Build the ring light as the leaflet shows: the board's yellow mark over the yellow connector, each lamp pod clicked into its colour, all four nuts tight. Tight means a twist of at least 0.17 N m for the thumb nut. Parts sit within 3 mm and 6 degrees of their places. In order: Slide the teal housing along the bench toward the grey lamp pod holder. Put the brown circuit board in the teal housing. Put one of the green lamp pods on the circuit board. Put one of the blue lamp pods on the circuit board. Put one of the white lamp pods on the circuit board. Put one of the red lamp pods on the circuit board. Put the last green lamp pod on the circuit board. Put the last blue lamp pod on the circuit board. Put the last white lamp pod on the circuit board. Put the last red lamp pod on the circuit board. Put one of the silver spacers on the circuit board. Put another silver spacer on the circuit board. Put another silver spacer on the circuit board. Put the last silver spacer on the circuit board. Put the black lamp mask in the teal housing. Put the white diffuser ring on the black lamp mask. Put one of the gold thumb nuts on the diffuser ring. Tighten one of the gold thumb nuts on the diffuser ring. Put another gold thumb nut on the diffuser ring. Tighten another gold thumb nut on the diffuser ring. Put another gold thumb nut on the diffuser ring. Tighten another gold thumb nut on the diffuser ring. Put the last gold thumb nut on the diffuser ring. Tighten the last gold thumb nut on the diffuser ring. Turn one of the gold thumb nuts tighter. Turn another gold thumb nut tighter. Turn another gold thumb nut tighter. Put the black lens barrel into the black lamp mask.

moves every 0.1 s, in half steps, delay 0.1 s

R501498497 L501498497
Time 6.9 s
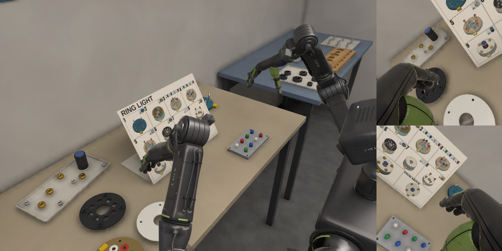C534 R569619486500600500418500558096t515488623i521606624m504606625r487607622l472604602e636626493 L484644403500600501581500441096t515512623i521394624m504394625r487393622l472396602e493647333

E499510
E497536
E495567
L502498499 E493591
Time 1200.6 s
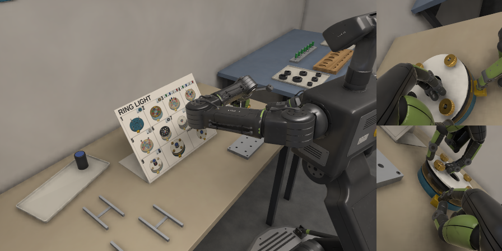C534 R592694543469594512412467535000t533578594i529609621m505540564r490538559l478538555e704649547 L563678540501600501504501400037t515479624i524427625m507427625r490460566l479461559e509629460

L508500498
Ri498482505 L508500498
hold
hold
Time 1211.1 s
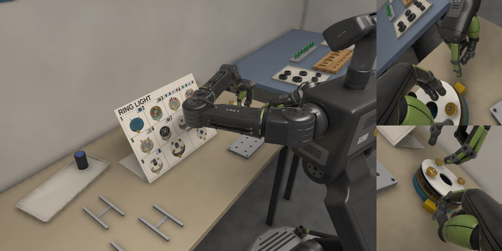C534 R597684542475596511410473535000t533578594i528601624m505540564r490538559l478538555e706641549 L563665535501600500430501428037t515479624i523427626m506427626r490460566l479461560e506624454

R557432501495494485500 L473474439500472500500e478476435
R558430502495492485500 L470482447500470500500
R556430503495492485500 L470488454500468500500
R558430502495492485500 L468494458498468499500
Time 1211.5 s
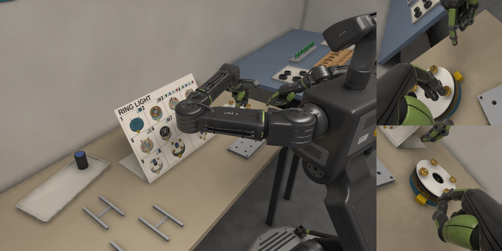C534 R609671543484598507406483531000t533578594i528609622m505540564r490538559l478538555e716629546 L557660522501600501447501415037t515479624i523427626m506427626r490460566l479461560e501620440

R558432502495492485500 L466498457498468499500
R556434503494492484500 L467498452499468502500
R553438503494492487500 L468496450499468502500
R547442502496494488500 L467496452500468500500
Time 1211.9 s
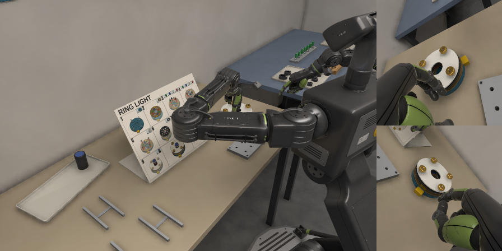C534 R622656543495600503403494525000t533578594i528610622m505540564r490538559l478538555e724621540 L550659513501600500470501405037t515479624i523427626m506427626r490460566l479461560e499619427

R538450501496494488500 L468496453500468500500
R526464500497496491500 L474498459500472500500
R516480501 L477500469500478500500
R509490501 L484500477499486502500
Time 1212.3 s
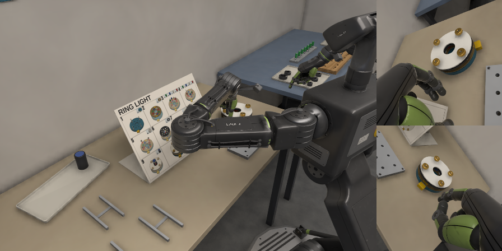C534 R631646543502600500402502521000t533578594i528610622m505540564r490538559l478538555e726618537 L543659503501600501493501400037t515479624i523427626m506427626r490460566l479461560e499619414

L491500485499492502500
L495498492
hold
hold
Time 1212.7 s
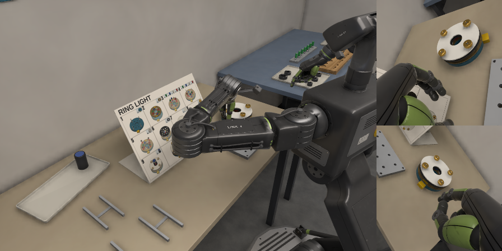C534 R632645543503600500402503521000t533578594i528610622m505540564r490538559l478538555e727618537 L540659500500600501501501400037t515479624i523427626m506427626r490460566l479461560e500619410

hold
B500502501
B498509503
B497519506
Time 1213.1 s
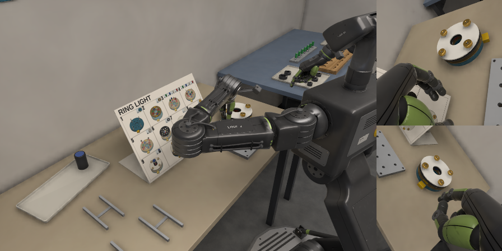C534 R631645543503600499402503521000t533578594i528610622m505540564r490538559l478538555e726618537 L540659500500600501501501400037t515479624i523427626m506427626r490460566l479461560e500619410

B495530508
B493539511
B492546514
B491552516
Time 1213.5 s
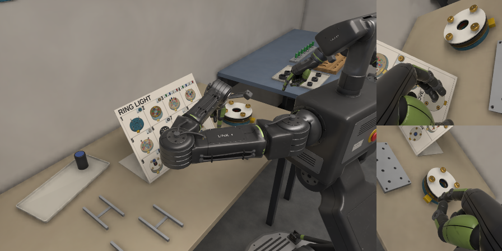C534 R617645533503600499402503518000t533578594i528610622m505540564r490538559l478538555e715618531 L527659487500600501504501400037t515479624i523427626m506427626r490460566l479461560e492619398

B489557517
B489561518
B489562519
B488562519
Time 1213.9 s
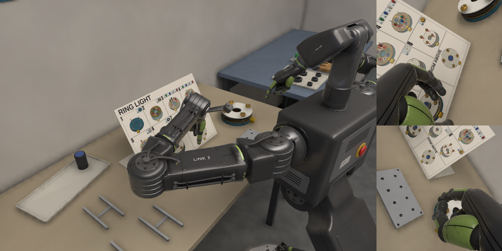C534 R594645515503600500401503513000t533578594i528610622m505540564r490538559l478538555e692618518 L506659464500600501509501400037t515479624i523427626m506427626r490460566l479461560e476619374

B488560518
B490557517
L503498500 B491553516
B492546514
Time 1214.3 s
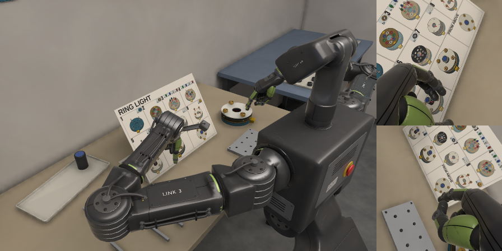C534 R570644494503600500400503508000t533578594i528610622m505540564r490538559l478538555e668618502 L486659438500600501515501401037t515479624i523427626m506427626r490460566l479461560e460619347

B493538511
B495530509
B497520506
B498510503
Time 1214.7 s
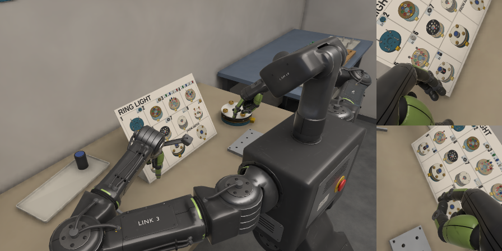C534 R557644480503600500400503504000t533578594i528610622m505540564r490538559l478538555e653618491 L474659422500600501518501402037t515479624i523427626m506427626r490460566l479461560e451619328

B503506502
B513512503
B524523506
R483500498500498497500 B531532508
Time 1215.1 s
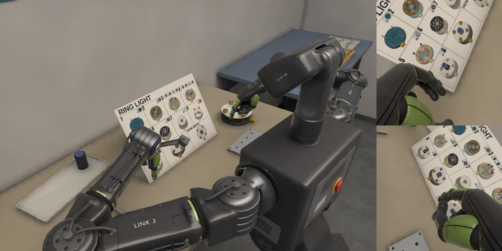C534 R553645480502600500400502504000t533578594i528610622m505540564r490538559l478538555e647618490 L470658421499600501519501402037t515479624i523427626m506427626r490460566l479461560e446619325

B534534509
B531531508
L507496501500500500500 B521522506
B509510502
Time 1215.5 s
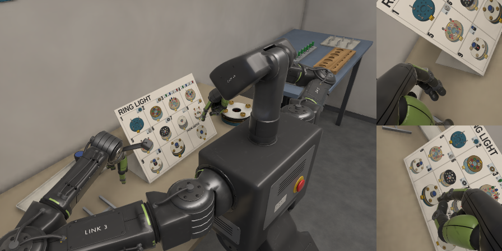C534 R526645480504600500400504500000t533578594i528610622m505540564r490538559l478538555e624618494 L445660419501600501521501402037t515479624i523427626m506427626r490460566l479461560e429619322

hold
hold
hold
hold
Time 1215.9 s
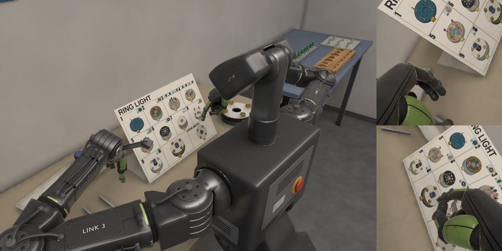C534 R528645480503600500400503500000t533578594i528610622m505540564r490538559l478538555e622618493 L448658419500600501521501402037t515479624i523427626m506427626r490460566l479461560e425619322

hold
L497500497
hold
hold
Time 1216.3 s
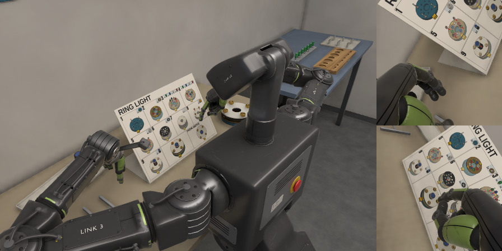C534 R526645480504600500400504500000t533578594i528610622m505540564r490538559l478538555e621618494 L446659419500600501521501402037t515479624i523427626m506427626r490460566l479461560e425619322

hold
L494498506t500505500i500495500m500495500
L484500513t500512500i500489500m500489500
L473502524500502500500
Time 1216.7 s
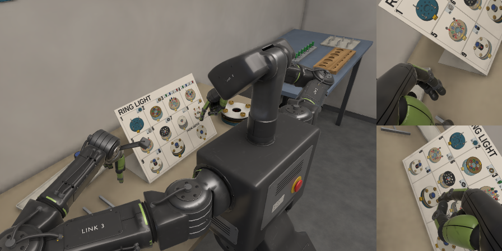C534 R527645480503600500400503500000t533578594i528610622m505540564r490538559l478538555e621618494 L445659420500600501521501402042t515481624i523424626m506425626r490460566l479461560e425619323

L462502535
L449502545500502500500
L439502552500504500500
L436504555
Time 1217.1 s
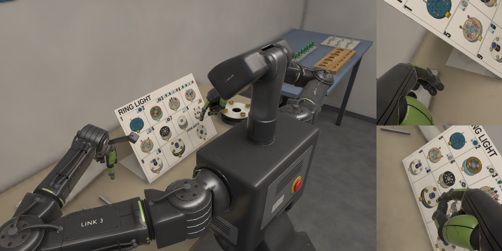C534 R527645480503600500400503500000t533578594i528610622m505540564r490538559l478538555e621618494 L435660428501600500520500402059t515490624i523416626m506416626r490460566l479461560e423620329

L436504558501504501500
L438500559e490498555
L436498558501502501500
L435500557501504501500
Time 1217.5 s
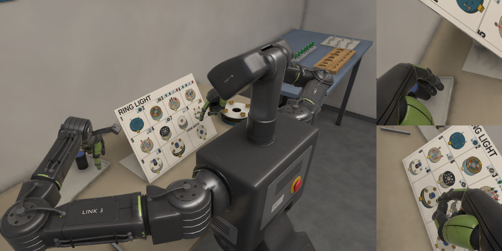C534 R526645480503600500400503500000t533578594i528610622m505540564r490538559l478538555e621618494 L421661442501600500517500401059t515491624i523416626m506416626r490460566l479461560e421620340

L438502557
L438504557500502500500
L439506555500502500500
L445506549501504501500
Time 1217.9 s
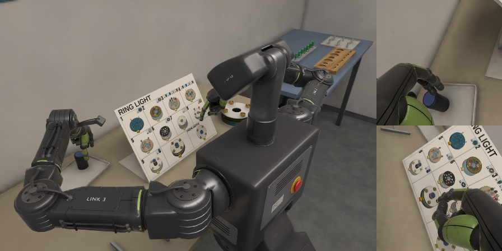C534 R526645480503600500400503500000t533578594i528610622m505540564r490538559l478538555e621618494 L407662455501600500514499401059t515491624i523416626m506416626r490460566l479461560e421622355

L453508541e508500557
L465512530
L473516521
L479522516
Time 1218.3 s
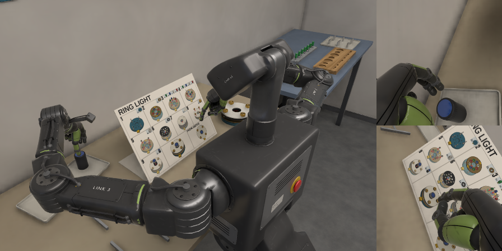C534 R527645480503600500400503500000t533578594i528610622m505540564r490538559l478538555e621618494 L397665463501600500513500401059t515491624i523416626m506416626r490460566l479461560e422622367

L482526513
L486522511
L490514507
L496508501
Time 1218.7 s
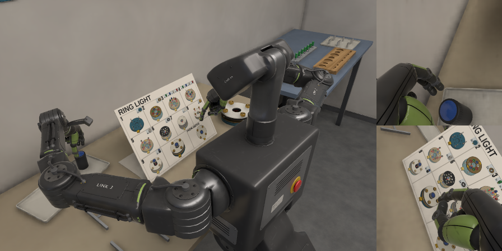C534 R527645480503600500400503500000t533578594i528610622m505540564r490538559l478538555e621618493 L394670467501600500513500401059t515491624i523416626m506416626r490460566l479461560e424625373

hold
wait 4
L500496497
hold
hold
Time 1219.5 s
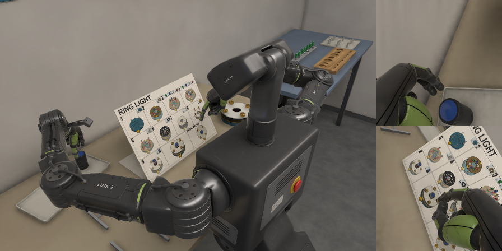C534 R527645480503600500400503500000t533578594i528610622m505540564r490538559l478538555e621618493 L393671467501600500513500401059t515491624i523416626m506416626r490460566l479461560e424626374

L500498497
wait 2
Re501490499 L500504497
L500510497
L499514499
